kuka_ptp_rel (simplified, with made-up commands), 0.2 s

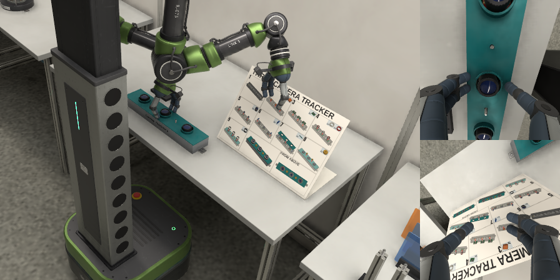R joints 32 -13 128 -41 -103 -114, 291 -436 273, 0 0 -100, 39 92 0, 57, tips 0 -38 145, 12 37 147, -12 36 146. L joints -61 -10 89 35 -99 61, 159 -48 59, 1 0 -100, -100 0 -1, 59, tips 0 34 145, 12 -41 147, -12 -41 147. Torso joints 816. Base. Camera -795 -1145 1123, 58 52 -63, 71 -70 8

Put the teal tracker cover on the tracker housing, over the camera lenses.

R: GRIP(57.4)
L: PTP_REL {A1 0.02, A2 0.02, A3 -0.39, A4 -0.04, A5 0.30, A6 -0.23}
L: GRIP(44.4)
L: SET_thumb({thumb_x 0.0, thumb_y 28.7, thumb_z 12.4})
L: SET_index({index_x 0.0, index_y -21.0, index_z 6.2})
L: SET_middle({middle_x 0.0, middle_y -21.1, middle_z 6.2})
